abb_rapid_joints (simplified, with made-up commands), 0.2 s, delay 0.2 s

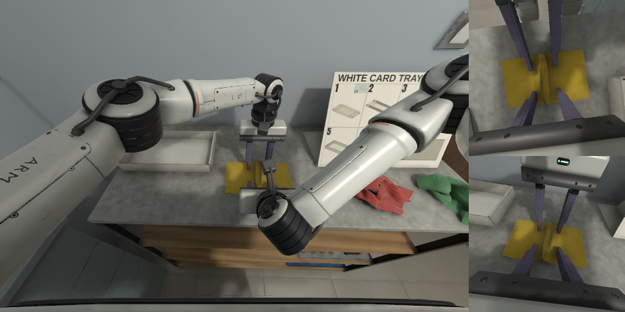R joints 99 15 -124 135 -144 90 132, 411 -79 914, 70 -1 -71, -1 -100 0, 50. L joints 92 -13 -105 44 -70 85 -126, 492 -79 910, -15 0 -99, 1 100 0, 50. Torso joints 384. Base. Head 0 49. Camera 147 0 1350, 66 0 -75, 0 -100 0
T_ROB_R: MoveAbsJ [99.1,15.4,-124.2,135.3,-143.7,89.8,131.8], v10, fine, tool0;
T_ROB_R: g_MoveTo 49.6;
T_ROB_L: MoveAbsJ [91.7,-12.7,-105.5,44.4,-70.2,85.2,-125.6], v10, fine, tool0;
T_ROB_L: g_MoveTo 49.6;
Set_torso [383.8];
Set_base [0.0,0.0,0.0];
Set_head [0.0,48.6];

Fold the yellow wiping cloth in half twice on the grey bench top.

T_ROB_R: MoveAbsJ [98.9,15.6,-124.3,135.1,-143.5,89.4,131.7], v20, fine, tool0;
T_ROB_R: g_MoveTo 42.6;
T_ROB_L: MoveAbsJ [91.2,-13.2,-105.5,43.1,-70.0,85.6,-126.4], v30, fine, tool0;
T_ROB_L: g_MoveTo 42.6;
Set_base [-0.1,0.0,0.0];
Set_head [0.2,48.5];
